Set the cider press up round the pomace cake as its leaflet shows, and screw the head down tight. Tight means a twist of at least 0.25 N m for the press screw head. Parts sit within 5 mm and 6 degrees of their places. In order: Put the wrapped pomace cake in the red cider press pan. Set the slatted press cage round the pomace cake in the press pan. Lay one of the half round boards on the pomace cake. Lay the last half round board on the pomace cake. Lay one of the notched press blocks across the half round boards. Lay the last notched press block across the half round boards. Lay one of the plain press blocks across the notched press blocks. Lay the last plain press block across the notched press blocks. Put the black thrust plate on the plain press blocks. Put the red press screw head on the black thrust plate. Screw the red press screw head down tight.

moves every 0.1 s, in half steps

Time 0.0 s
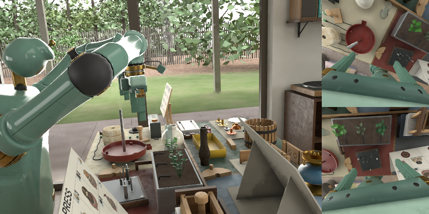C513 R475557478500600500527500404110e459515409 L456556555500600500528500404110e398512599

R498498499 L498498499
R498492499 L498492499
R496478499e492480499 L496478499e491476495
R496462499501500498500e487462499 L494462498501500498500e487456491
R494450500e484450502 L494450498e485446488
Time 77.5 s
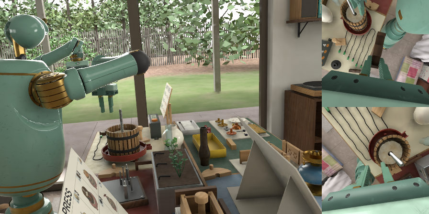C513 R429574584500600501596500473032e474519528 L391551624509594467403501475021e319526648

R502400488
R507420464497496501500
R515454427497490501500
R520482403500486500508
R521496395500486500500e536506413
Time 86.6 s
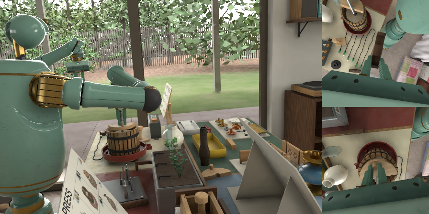C513 R448589570500600499402499478014e483551508 L391550624509594467403501475021e320526648

R497524497
R499520497
R501518498e494524493
R501518498
R500516500
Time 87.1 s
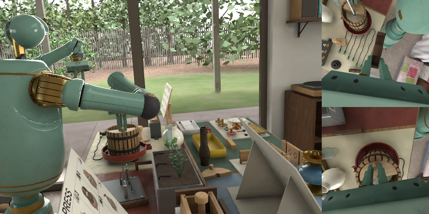C513 R448595569499600499402499478014e481557506 L391550624509594467403501475021e319526648

R498508499
hold
hold
R500500500500500500514
R500500500500500500508
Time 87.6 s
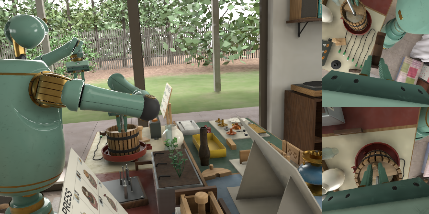C513 R448597569500600499402499478016e481558506 L391550624509594467403501475021e319526648

R500496500
R499476497
R499452497
R501424498500500500504
R503404499
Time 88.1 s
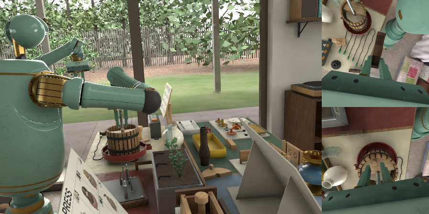C513 R448587569500600500402500478022e483549507 L391550624509594467403501475021e319526648

R501396498500500500500
R504394495500504500500
R521406489500518500500
R540426481500536500500
R554458471499552502500
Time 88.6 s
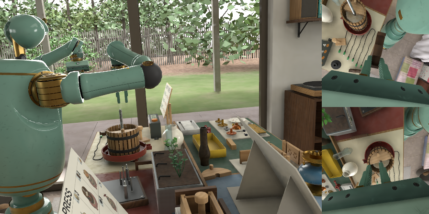C513 R453561567500600500400500492022e485527504 L391551624509594467403501475021e319526648

R564484467500562500518
R568498464500566500500
R569500465498568499500
R569500465498566499500
R569502466500566500500
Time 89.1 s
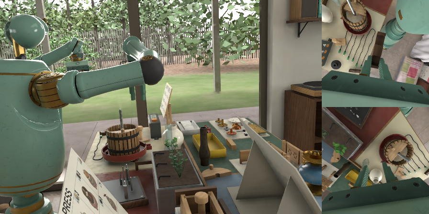C513 R472559557499600500415500552040e487523488 L391550624509594467403501475021e319526648

R567500466501566498500
R566500463499566497500
R566498463498566499500
R568498464500566500500
R568498464501566498500
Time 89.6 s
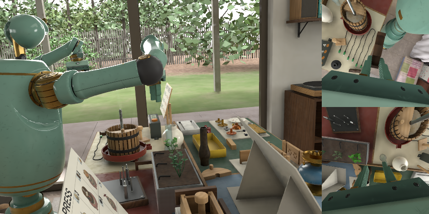C513 R491559547499600500463500593040e486522477 L391550624509594467403501475021e319526648

R566500463501566498500
R565500465498564499500
R567500466498566499500
R569498466501566498500
R569496465501566498500
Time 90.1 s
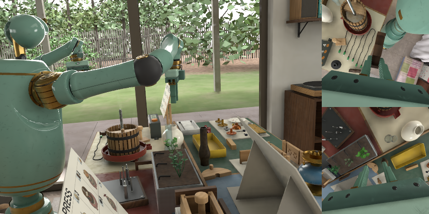C513 R510560537500600500526500597040e485521471 L391551624509594467403501475021e319526648

R569498465498566499500
R572502463498566499500
R570512463501566498500
R568526464501564498500
R565546465499562497500
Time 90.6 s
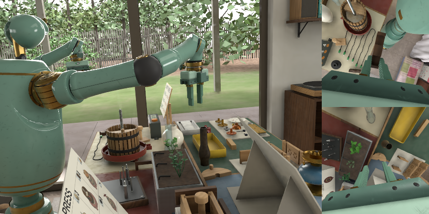C513 R529562526499600500578500562040e485522471 L391550623509594467403501475021e319526648

R559564469499556497500
R547584477501542498500
R533598487501528498500
R515604495501514498500
R504604501
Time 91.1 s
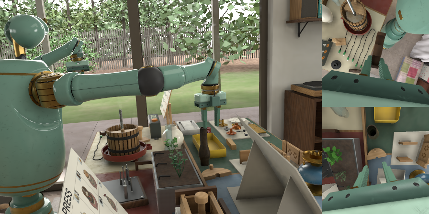C513 R540586521500600500595500530040e486531473 L391550623509594467403501475021e319526648

R499604502
R497600501500498500500
R496582500e500524511
R496558500e500516506
R496528500
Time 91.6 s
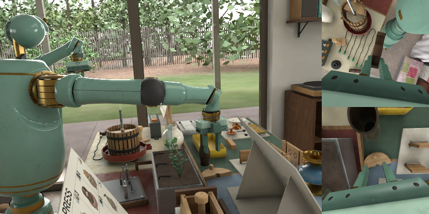C513 R540608521500600500595501530040e487539476 L392550624509594467403501475021e319526648

hold
hold
hold
hold
R501524503501500498500
R500548504
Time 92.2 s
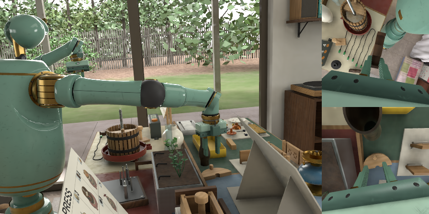C513 R539613521500600500595500530040e487541476 L391550623509594467403501475021e319526648

R500554504
R499550502
R498544499
R499536497
R500520500
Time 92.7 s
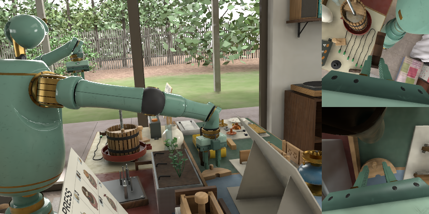C513 R539626521500600500595500530040e486547480 L391550623509594467403501475021e319526648

hold
hold
R499498497500500500460
hold
hold
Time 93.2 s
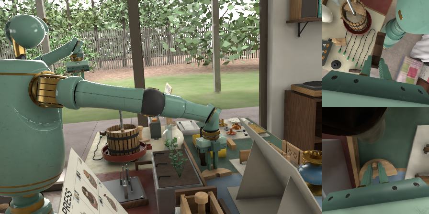C513 R539627522500600500595500531014e486548481 L391550623509594467403501475021e319526648

hold
hold
hold
R499474502
R501446503
R499420502
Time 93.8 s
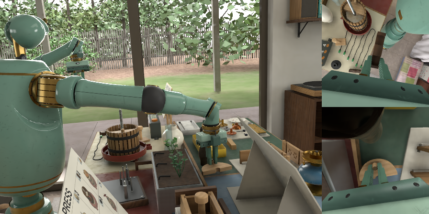C513 R540619522501600500595499530014e486545479 L391550623509594467403501475021e320526648

R496404499
R496396499e499452476
R497392497e500452483
R498392499e499458491
R499394502e497458497
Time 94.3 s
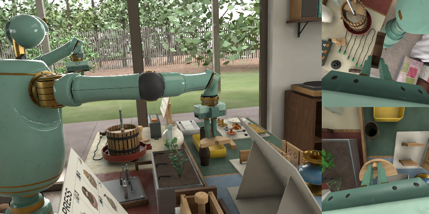C513 R539591522501600501595499530014e486533473 L391550623509594467403501475021e320526648

R499394502
R500394500
R490398505
R475410516
R446444535500502500500
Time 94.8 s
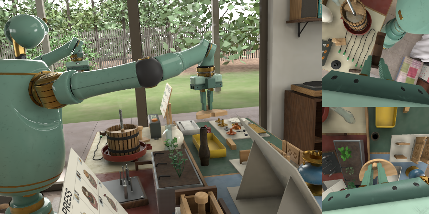C513 R535565524501600501595499530014e486523473 L391550623509594467403501475021e319526648

R420476551
R410494555499502502500
R409500559499502502500
R408502561501502503500
R406500560501502503500e499482519
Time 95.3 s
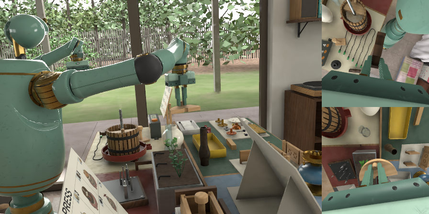C513 R511564540501600500596499528014e485520473 L391550624509594467403500475021e319526648

R407498558499502502500
R409496559499502502500
R410498560502504501500
R409498557
R410498555499502502500
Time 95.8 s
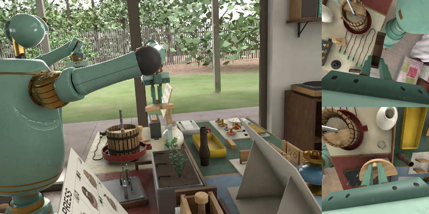C513 R487564556501600500597499525014e485515483 L391551623509594467403501475021e319525648

R409500557499502502500
R409502559
R411502558502502501500
R411500558502504501500
R411500558
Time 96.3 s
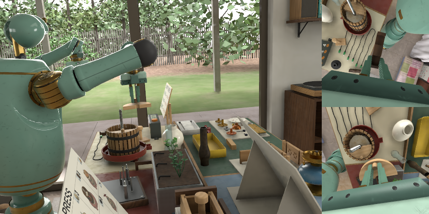C513 R462564572501600500597499523014e482509501 L391550623509594467403501475021e319525648

R414500557
R420498553500502500500
R435498541
R451498528502502501500
R473498513
